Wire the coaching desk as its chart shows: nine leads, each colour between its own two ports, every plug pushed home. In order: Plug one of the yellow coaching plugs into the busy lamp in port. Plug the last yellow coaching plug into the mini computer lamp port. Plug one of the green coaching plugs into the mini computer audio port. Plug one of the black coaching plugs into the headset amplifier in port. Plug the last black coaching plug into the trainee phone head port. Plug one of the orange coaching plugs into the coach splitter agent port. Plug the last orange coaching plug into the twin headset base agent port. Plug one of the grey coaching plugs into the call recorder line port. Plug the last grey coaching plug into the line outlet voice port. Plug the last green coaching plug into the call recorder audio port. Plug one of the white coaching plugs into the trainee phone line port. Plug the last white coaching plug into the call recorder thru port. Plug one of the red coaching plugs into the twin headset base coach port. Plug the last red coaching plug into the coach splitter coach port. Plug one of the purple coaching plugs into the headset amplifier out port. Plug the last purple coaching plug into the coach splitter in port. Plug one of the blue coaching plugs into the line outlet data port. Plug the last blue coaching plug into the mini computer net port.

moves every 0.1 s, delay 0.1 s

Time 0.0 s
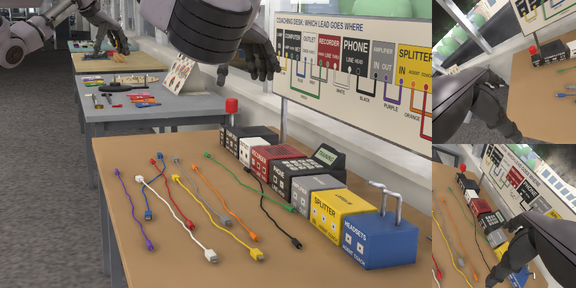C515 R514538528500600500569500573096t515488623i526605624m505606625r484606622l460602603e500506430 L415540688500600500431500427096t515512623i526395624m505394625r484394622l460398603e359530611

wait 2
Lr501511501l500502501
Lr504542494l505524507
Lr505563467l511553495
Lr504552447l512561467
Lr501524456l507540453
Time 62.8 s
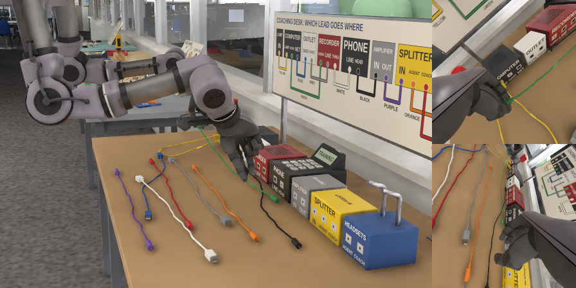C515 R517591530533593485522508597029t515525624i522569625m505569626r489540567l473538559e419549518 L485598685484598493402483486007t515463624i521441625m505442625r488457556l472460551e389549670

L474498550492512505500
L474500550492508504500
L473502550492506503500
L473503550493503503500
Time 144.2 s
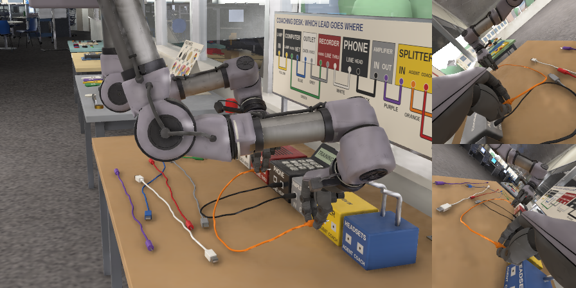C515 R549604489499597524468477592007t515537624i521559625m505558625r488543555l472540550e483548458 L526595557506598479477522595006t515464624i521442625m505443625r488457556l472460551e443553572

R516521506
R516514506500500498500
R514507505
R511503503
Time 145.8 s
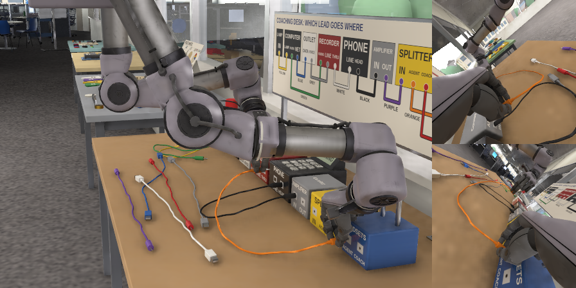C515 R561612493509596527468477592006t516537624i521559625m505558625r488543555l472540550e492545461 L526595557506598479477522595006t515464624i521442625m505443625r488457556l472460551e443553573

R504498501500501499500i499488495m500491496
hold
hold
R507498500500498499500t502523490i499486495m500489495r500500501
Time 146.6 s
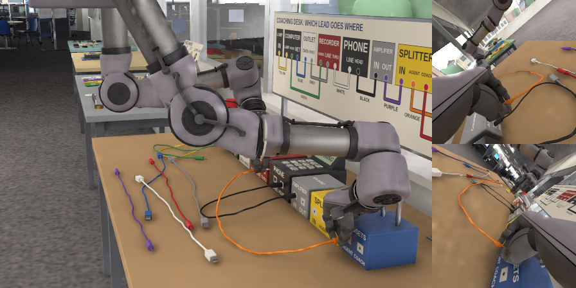C515 R562612494509596527466478591006t516538623i521559625m505558625r488543556l472540550e495544461 L526596557506598479477522595006t515464624i521442625m505443625r488457556l472460551e443553573

R501498500501503499500t502522491i499486495m500489495
Rt500508498i500495499m500496499
R502499500500501499500t500500499i500501500m500501500
Rt500499500
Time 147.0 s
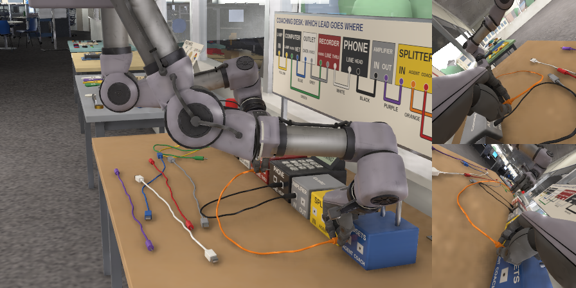C515 R562612494510596527468477592007t516537624i522559625m505558625r488543556l472540550e493545461 L526595557506598479477522595006t515464624i521442625m505443625r488457556l472460551e443553573

Ri500501499m500501499
Ri500501500m500501500
Rt500499500i500503500m500503500
Rt500498499i500502500m500502500
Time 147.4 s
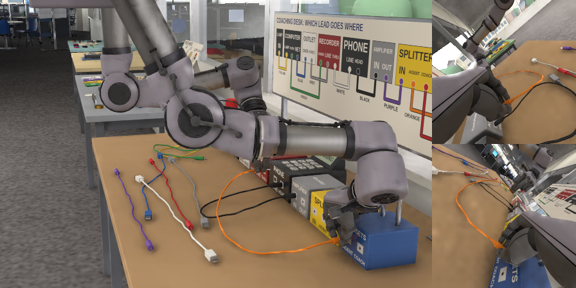C515 R562611494511596527468478592010t516535624i522561625m505560625r488543556l472540550e493545461 L526595557506598479477522595006t515464624i521442625m505443625r488457556l472460551e443553573

R499501500
R496502499500501500500t500498500i500499500m500501500r500499502l500499502
R493504498500502499500t499499501i500500501m500499500r500497510l501497509
R494503499t499501501i500497500m500496500
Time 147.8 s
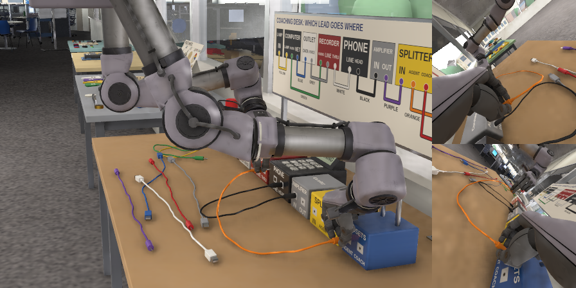C515 R561612494511596527469478592014t516533623i522562625m505562625r488542557l472540551e492545461 L526595557506598479477522595006t515464624i521442625m505443625r488457556l472460551e443553573

Rt499502501i500496500
Rt500504500i500495500m500495500
Rt500499500i500496500m500501500
Rt501505498i500498499m500497498
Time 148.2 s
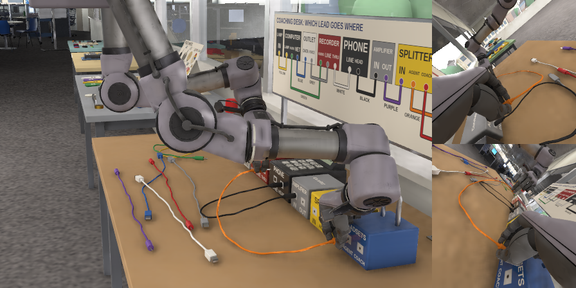C515 R560612494512596527470478593010t515534625i521559626m505559626r489540566l473537559e489546460 L526595557506598479477522595006t515464624i521442625m505443625r488457556l472460551e443553573

Rt502518494i499492497m500491496r500500498l500500498
Rt503529488i499488495m500486494r500500497
Ri499487495m500487494l500500497
Ri499486494m500486493r500500497
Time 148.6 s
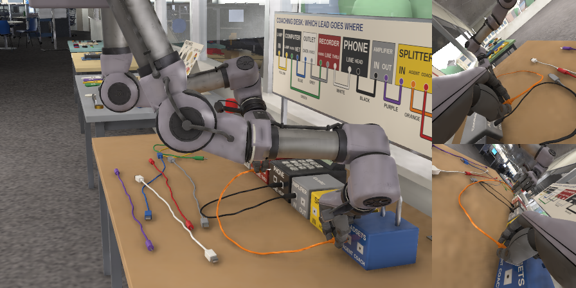C515 R560612494512596527469478593007t515536624i521558625m505558625r489540564l473537558e489546460 L526595557506598479477522595006t515464624i521442625m505443625r488457556l472460551e443553573

Rr500500497l500500498
Rt503521492i499489496m500488495l500500498
Rr500500497l500500498
Rl500500498
R505499500500498500500t503524490i499487495m500486493r500501497l500501498
R508499500500496500500t503523490i499488495m500487493l500501498
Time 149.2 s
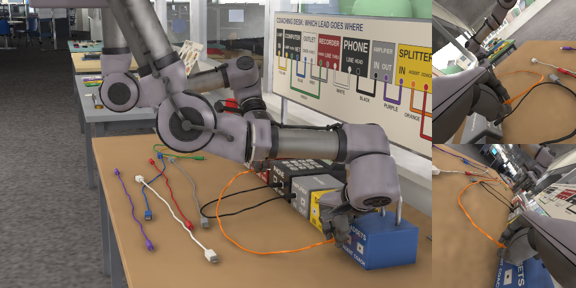C515 R560612494512596527469478593007t515536624i521558625m505558625r489540559l473537554e489546460 L526595557506598479477522595006t515464624i521442625m505443625r488457556l472460551e443553573

R511498500500495500500t503526489i499486495m500486493r500501498l500501498
R513497501500495499500t503528487i499484493m500484492r500501499
R514497501500496499500t503529486i499483493r500501499l500501499
R514496502500497499500t503530485i499483493r500501499
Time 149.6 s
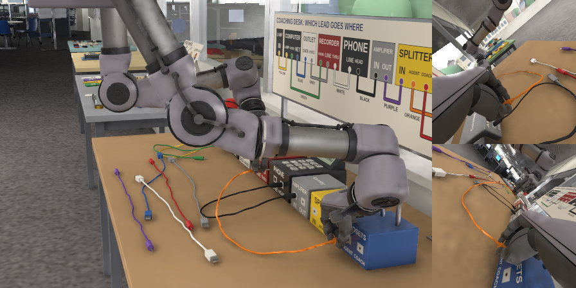C515 R561613493509596528463477590006t516537624i522559625m505559625r488541557l473539552e495543461 L525596557506598479477522595006t515464624i521442625m505443625r488457556l472460551e443553573

R514496502r500501499l500501499
R513497501
hold
hold
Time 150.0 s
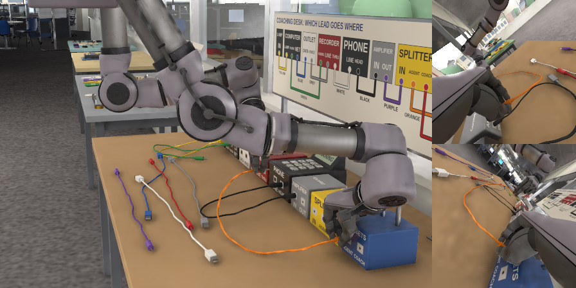C515 R562612494508596528460477589006t517538623i522560626m505559625r488543556l472540551e498542462 L525596557506598479477522595006t515464624i521442625m505443625r488457556l472460551e443553573

hold
R505498501500505499500
R501499501500509499500t501522490i499486495m500487494
R501499501500507499500t500508497i500495498m500496498
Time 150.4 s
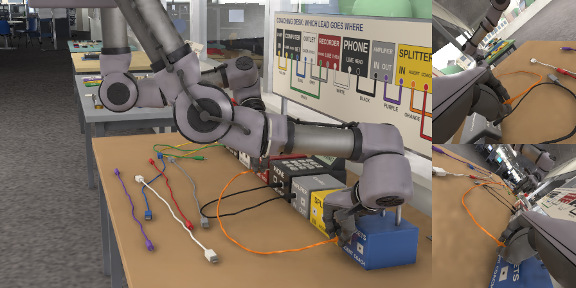C515 R562612494509596528464477590006t517538623i522560626m505559625r488543556l472540551e497543462 L526596557506598479477522595006t515464624i521442625m505443625r488457556l472460551e443553573

Rt501500500i500501500m500501500
Rt501500500
R502500500t501500500i500501500
Rt500500499i500501500m500500499
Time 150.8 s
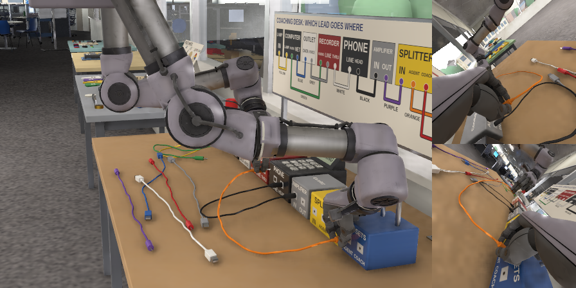C515 R562612494511596527467478592010t518536624i522562626m505561626r488543556l472540551e493544461 L526595557506598479477522595006t515464624i521442625m505443625r488457556l472460551e443553573

R500500500t500498500i500503500m500502500
Rt499492500i501506500m500507500r500499503l500499502
Rt498491501m500507500r500498506l500499504
Rt498493501i500502500m500504500r500497507l500499504
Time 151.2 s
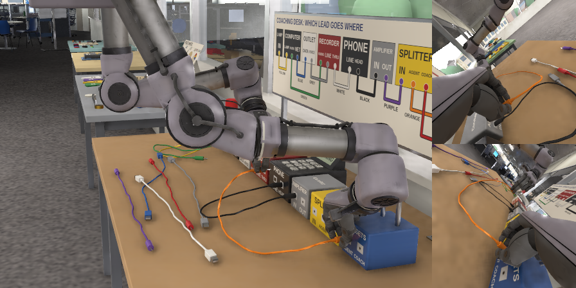C515 R562612494511596527467478592019t517532624i522566626m505565626r488542557l472539552e493544461 L526595557506598479477522595006t515464624i521442625m505443625r488457556l472460551e443553573

Rr500499506l500499505
Rm500499500r500500504l500499505
Rr500500503
hold
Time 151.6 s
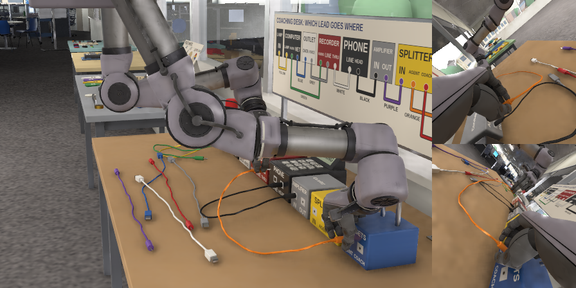C515 R562612494511596527467478592025t515527625i522567626m505567626r489540564l473538558e493544461 L526595557506598479477522595006t515464624i521442625m505443625r488457556l472460551e443553573

Rr500500502l500500501
Rr500500502
hold
R499500500t500499500i500501500m500501500r500500502
R497497500t500498500i500502500m500502500
R494494499 L501500500500499500500
R489487497 L502500500500497500500
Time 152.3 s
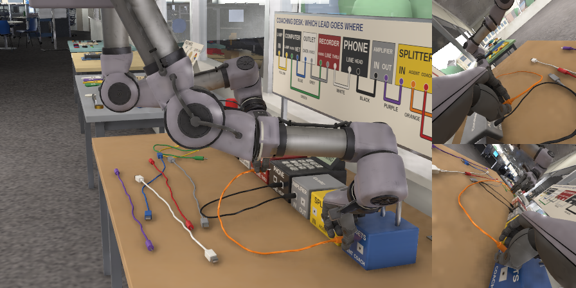C515 R561611494511596527467478592028t515525625i522568626m505568626r489540567l473538559e491545460 L526595557506598479477522595006t515464624i521442625m505443625r488457556l472460551e443553572

R484481494r500500499 L504500499500494500500
R481479491 L506500498500491500500
R481481490 L509500498500489500500
R485485491 L509499499500490500500
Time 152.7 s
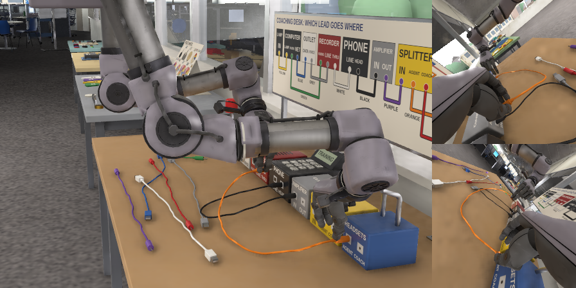C515 R556604491511596527467478592029t515525625i522569626m505569626r489540566l473538559e483548457 L528595557507598479469522593006t515464624i521442625m505443625r488457556l472460551e442553571

R489490494 L506499499500492500500t503479492i499513495
R494494497 L503500500500495499500
R496496498 L502500500500497499500
hold
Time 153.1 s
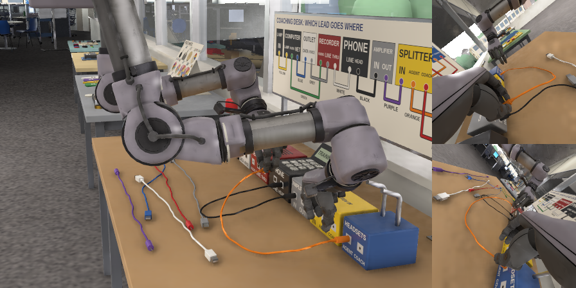C515 R551600488511596527467478592029t515525625i522569626m505569626r489540566l473538559e477550453 L531595556510597480458523588006t515464624i521442625m505443625r488457556l472460551e441553569

hold
hold
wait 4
B500497495
B502486481
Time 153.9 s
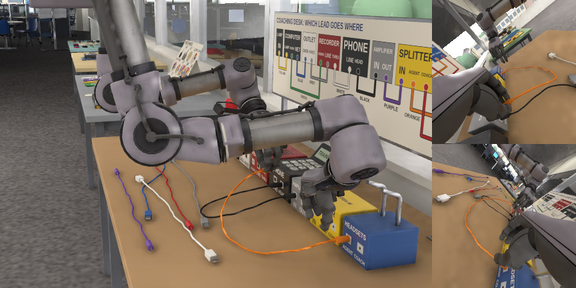C515 R550599488511596527467478592029t515525625i522569626m505569626r489540566l473538559e477550453 L531595556511597480458523588006t515464624i521442625m505443625r488457556l472460551e441553569

B504472463
L501500495 B506462450
B506459446
B505463451
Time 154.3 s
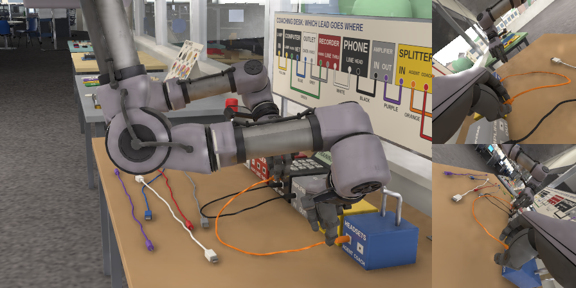C515 R550599468514596526476478595029t515525625i522569626m505569626r489540566l473538559e473550440 L537595537509597479466523591006t515464624i521442625m505443625r488457556l472460551e448553559

B503475466
B501489485
hold
hold
